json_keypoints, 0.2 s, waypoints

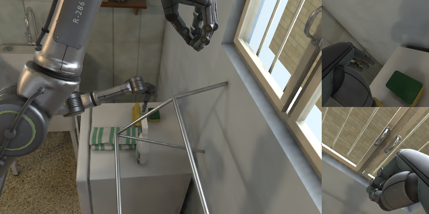R 669 4 920, 28 0 -96, 96 0 28, 0, tips 18 54 146, 27 61 150, 5 59 148, -15 61 145, -33 63 130. L 727 692 131, 6 9 -99, -49 -87 -10, 114, tips 18 13 147, 25 -124 148, 5 -125 148, -15 -125 145, -33 -123 122. Camera 503 -491 1190, 18 72 -67, 98 -15 11
{"right": {"points": [636.1, 3.8, 1035.5, 659.7, 3.5, 917.4, 678.9, 3.5, 923.0], "thumb": [17.6, 53.8, 146.1], "index": [26.8, 61.5, 149.6], "middle": [4.9, 58.8, 148.1], "ring": [-14.6, 61.3, 144.8], "little": [-33.0, 63.2, 130.3]}, "left": {"points": [720.0, 681.8, 250.8, 694.3, 634.0, 124.4, 759.8, 750.3, 138.4], "thumb": [17.7, 12.5, 146.9], "index": [24.8, -124.2, 148.0], "middle": [4.6, -124.6, 148.5], "ring": [-15.2, -125.5, 145.2], "little": [-33.1, -123.0, 122.3]}}

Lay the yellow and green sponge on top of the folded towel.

{"right": {"points": [636.0, 3.8, 1035.3, 659.2, 3.6, 917.1, 678.9, 3.6, 922.7], "thumb": [20.9, 77.2, 134.7], "index": [23.2, 44.9, 141.7], "middle": [5.2, 53.3, 145.2]}, "left": {"points": [755.3, 687.9, 230.6, 736.6, 636.1, 104.7, 782.1, 761.4, 117.6], "thumb": [17.6, 12.0, 146.9], "index": [24.6, -124.6, 148.4], "ring": [-15.1, -124.9, 145.2], "little": [-33.0, -123.1, 122.4]}}
